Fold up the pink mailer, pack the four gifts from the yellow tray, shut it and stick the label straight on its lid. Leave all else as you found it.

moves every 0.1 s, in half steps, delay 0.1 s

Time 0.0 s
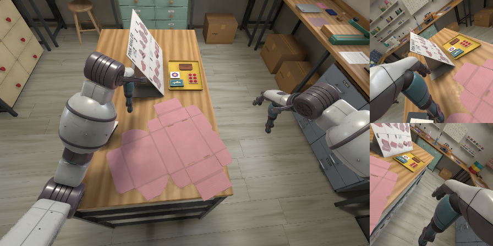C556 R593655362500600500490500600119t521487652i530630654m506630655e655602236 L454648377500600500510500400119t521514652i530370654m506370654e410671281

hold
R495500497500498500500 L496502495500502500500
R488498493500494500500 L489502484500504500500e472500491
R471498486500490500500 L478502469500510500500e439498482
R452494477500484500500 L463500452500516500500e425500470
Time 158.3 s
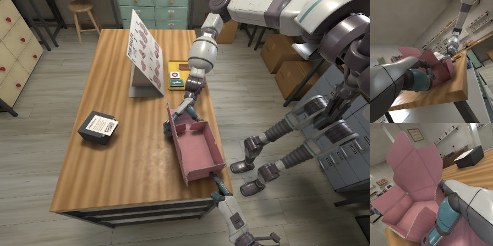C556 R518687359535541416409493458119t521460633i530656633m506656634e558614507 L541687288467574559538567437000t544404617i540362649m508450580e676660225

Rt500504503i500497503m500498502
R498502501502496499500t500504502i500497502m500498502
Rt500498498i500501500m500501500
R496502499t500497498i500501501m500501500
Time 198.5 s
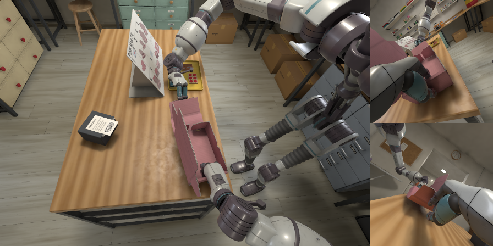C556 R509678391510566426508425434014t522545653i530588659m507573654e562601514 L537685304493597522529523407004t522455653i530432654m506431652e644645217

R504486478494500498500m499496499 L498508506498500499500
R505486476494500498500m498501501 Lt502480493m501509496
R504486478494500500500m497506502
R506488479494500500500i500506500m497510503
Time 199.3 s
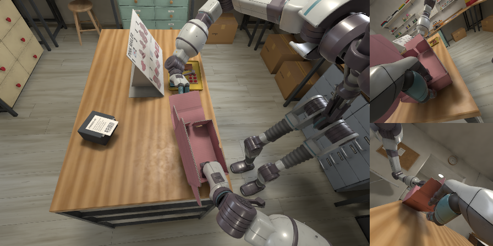C556 R511672384511560421508420441018t522545653i530589660m505580656e561602513 L537685304493598520529521407004t522457653i530433653m506432652e643645217

Rm502490497
Rm501492498 Lt502478492
Rm499493499 L499504504498500499500t501489497i500506498m500503499
R500500500m498497501 L500502508494498498500t501500500i501500500m501500500
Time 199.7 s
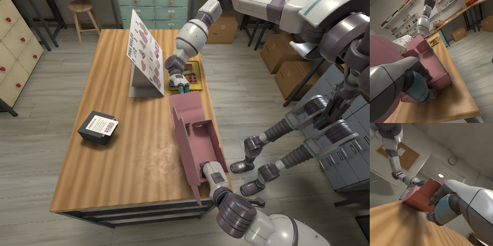C556 R511672384511560421508420441013t522545653i530589660m507570653e561602513 L537685304493598520529521407004t522457653i530432653m506432652e643645217

Rm498501502 L499500510492498498500t500501500
Rm497507503 L498500514490500497500i500499500m500499500
Rm498509502 L496500513490500497500t500499500i499499500
Rm500507500 L496500513491500495500t500500499i499498500m500498500
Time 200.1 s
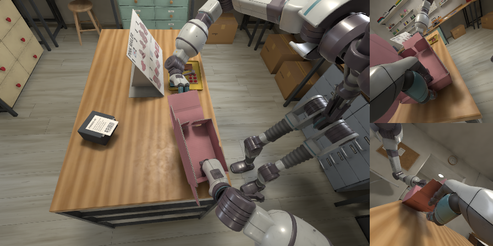C556 R511672384511560421508420441015t522545653i530589660m504572656e561602513 L536685306495599515530516406008t522460654i530431654m507431652e641644217

Rm502506499 L495498511490500497500t500504499i500494500m500495500
Rm502502498 L496500513490500497500t500507499i500488500m500489501
Rm503497498 L498502514490500497500t499511499i500487501m499486502
Rm502492498 L496502513490500497500t499513499i500487501m499486502
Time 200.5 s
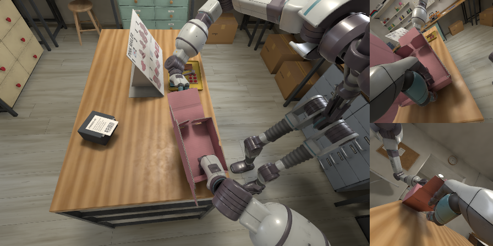C556 R511672384511560421508420441018t522545653i530589660m506578654e561602513 L536686308497600509530509405023t522466653i530422654m506423653e636644218

Rm501494500 L496502513490500497500t500515499i500489501m500488501
Rm499494500 L496502513490500497500t500511500i500489500m500488500
Rm498499502 L496502513490500497500t500508501i500487500m500489500
Rm498502502 L496502513490500497500t500506501i500482500m500489500
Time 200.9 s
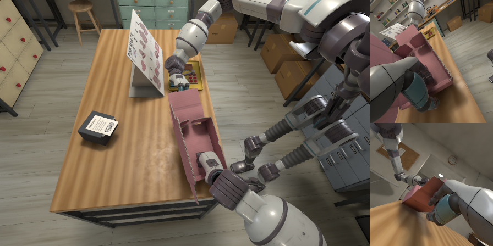C556 R511672384511560421508420441013t522545653i530589660m507569653e561602513 L535686311499600502530502405053t521482652i530410654m506406654e632644220

Rm497507503 L496506513490500497500t500507501i500479500m500487501e473496507
Rm498508502e496494499 L495508515490500497500t500509500i500477499m500485500
Rm499507500 L495510515490500497500t500510500i500475498m500483499
Rm502505499 L495512515491500495500t500510500i500476497m500483499
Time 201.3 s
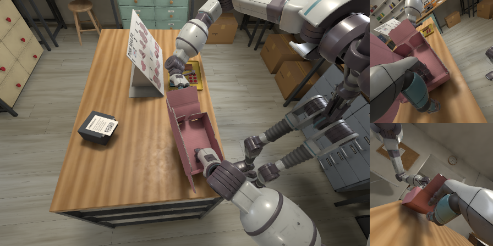C556 R511672384510560421508420441016t522545653i530588659m504576656e561602513 L534685313501600496530496405080t521491653i530392654m506390654e627644221

Rm502499498 L495514515489500495500i500477497m500485499
Rm502495498 L495516515487500496500m500489500
Rm500495499 L495518517487500496500m500493500
Ri501507500m500497500 L495512515487500496500i500506502m500495501
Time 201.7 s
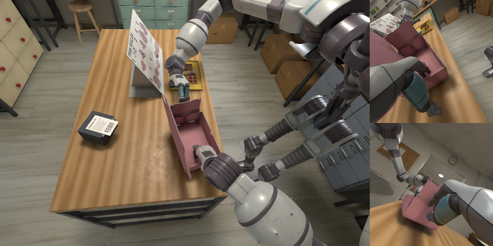C556 R511672384511560421508420441015t522545653i530587659m506575654e560601513 L533687315503599490530490405106t521500653i530369651m506376653e622644223

L495506509490500497500i500514503m500500501
Li500514503m499499501
Lm499499501
Lm499499501
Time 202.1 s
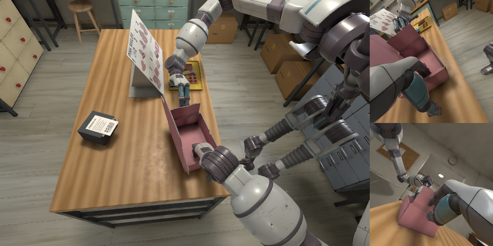C556 R511672384510560421508420441015t522545653i530588659m506573654e560601513 L533687317504599486530486406098t521500653i530382655m506379654e618644225

Lm499500501
Rt500499500i499486496m500499500 Li500501500
R497498497498500499500t500495500i499485493m500502500 Lm499500502
R493494494496498499500t500492500i500491491m500506500 Lm499501502
R491490489494498498500t500490500i500507494m500509500 L501510498
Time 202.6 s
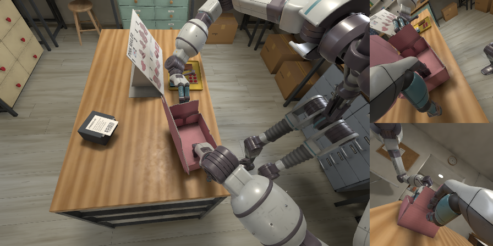C556 R511672384511559420508419441010t522542653i530573654m506574654e560601513 L533687317504599486529486405097t521500653i530384655m506381654e618645225

R489490486492498498500t500489500i500513501m500513500 Lm499501501
R491490487492498498500t500489500i500513504m500515500 Lm499502501
R491490489494498500500t500489500i500512503m500517500
R496494484t500492500i500510502m500507500
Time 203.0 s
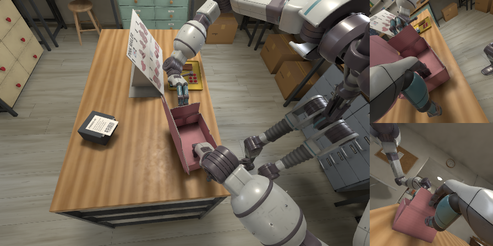C556 R510669381513555418508417445039t521529653i530586653m506591654e558603511 L533687317503599487529486405096t521500653i530384655m506382655e618645225

R502500478500498500500i500509501m500501500
R508500473502498499500i500506501m500497500 Lm499502500
R507498475504498501500
R506500475508496502500 Lm499502500
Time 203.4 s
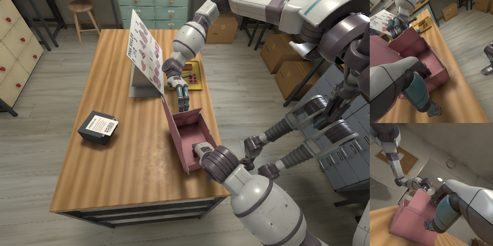C556 R510669377514555418508417445051t521523653i530595655m506594654e556604509 L533687317503599487529486405096t521500653i530384655m506383654e618645225

R506506475512496502500
R504506474514496502500i500502500
R504508478516496503500i500501500 Li500499500
R503508482522494504500
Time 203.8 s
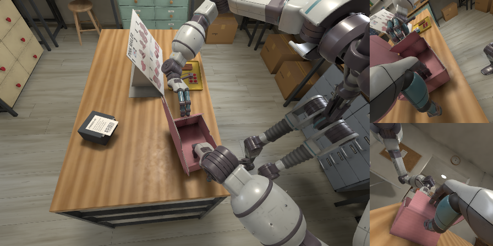C556 R511670373515561422511421440051t521523653i530595655m506593654e554602507 L533687317504599486530486406095t521500653i530385655m505384654e618645225

R503510484527494506500i501500500
R502510486529494507500i501499500e479460485 Lm500499501
R502510488529494509500i501498500
R502510488529494509500i500497500
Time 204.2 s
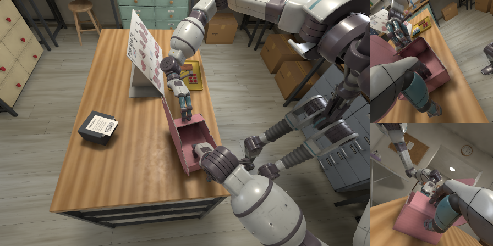C556 R512672370515574435517433428052t521523653i530596655m506593654e551597505 L533687317504599486530486406095t521500653i530385655m505384654e618645225

R502512488529494507500i500497500 Lm500499501
R502510488529492507500i500497500m500499501
R500510487529492507500i500499500 Lm500498501
R501514490527494508500 Li500499499
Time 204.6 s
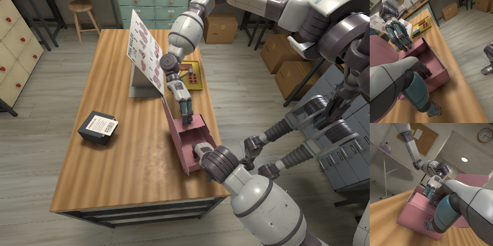C556 R512674369514586451524449417050t521523653i530593655m506593654e546589501 L533687317504599486530486406095t521500653i530384655m506384654e618644225

R502516492523496507500
R502518494521496506500
R502518494519494506500e479478473 Li500500501m500497501
R500518492519494506500e480488475
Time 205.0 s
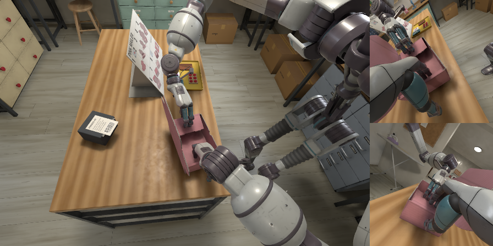C556 R513677368511593465528463411050t521523653i530593655m506593655e541581495 L533687317503599486530486406095t521500653i530384654m506384655e618644225

R502518492519494506500e484492478
R501512496513496504500e488492484 Li500501500
R499502498e494492492
Ri499500500e499498498
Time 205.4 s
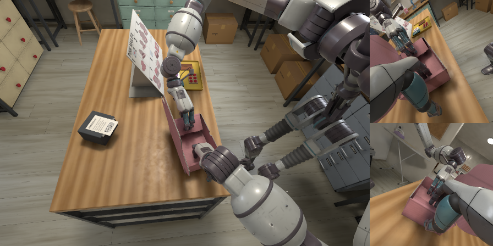C556 R513680367509596475532473409050t521523653i530593655m506594655e538579491 L533687317503599486530486406095t521500653i530384655m506384655e618644225

Rm501500499 Lm500497500
Lm500496500
Rm500499499
hold
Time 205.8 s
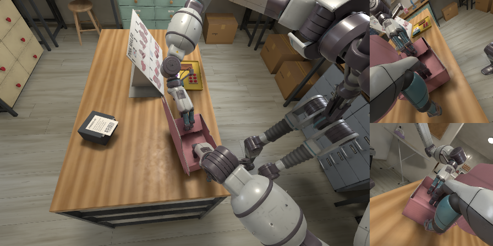C556 R513680368509596475532474409050t521523653i529593655m506594654e538579491 L533687317504599486530486406095t521500653i530385655m506383654e618644225

hold
R500508500506500502500m500498500e495496494 L502512499
R500514500510500503500i501500499e493494489 L502514501
R501518498513500504500e489492486 Lm500497501
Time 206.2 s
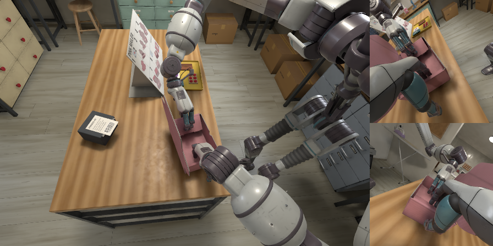C556 R513681368508597477533476409050t521523653i529593655m506593654e538579491 L533687317503599486530486406095t521500653i529385655m506383654e618644225

R498516499513500504500e490490484 Li501499500
R498524508513500504500e491498487
R492520514513500504500e497500495 Lm500496501
R494522519511500503500e499508502
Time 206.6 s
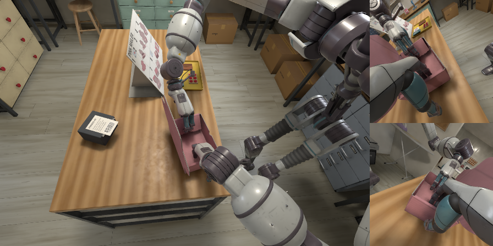C556 R513684369505599485533484407050t521523653i530594654m506593654e536578488 L533687317503599487530486406095t521500653i530384655m506384654e618644225

R492510519508500502500i500499501m500499501e504504507 Lm500496501
R493508517506502502500e507506511
R492504514506502502500i499499501e506504508
R493506515 Lm500495501
